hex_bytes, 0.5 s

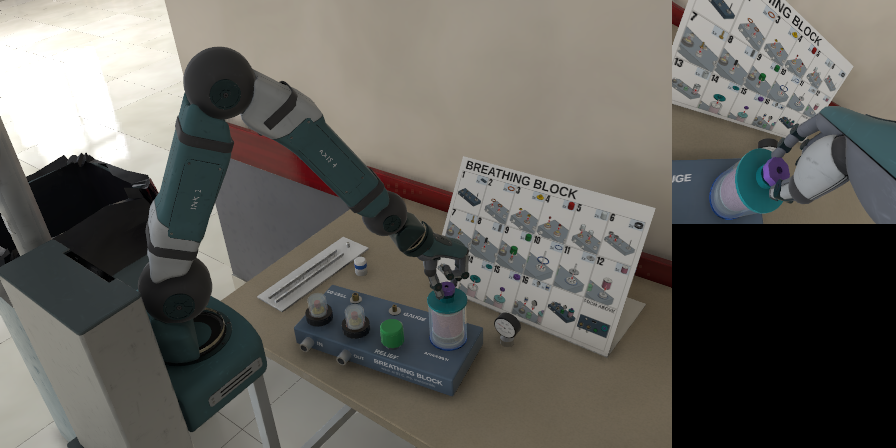R 115 816 1008, 1 100 0, 95 0 31, 11, tips 5 28 125, 23 64 125, 7 44 70. Base. Camera 996, -6 54 84, 99 12 0

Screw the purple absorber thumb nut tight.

800800800800800800D3E82675680E7BA8A7818800800800800800800
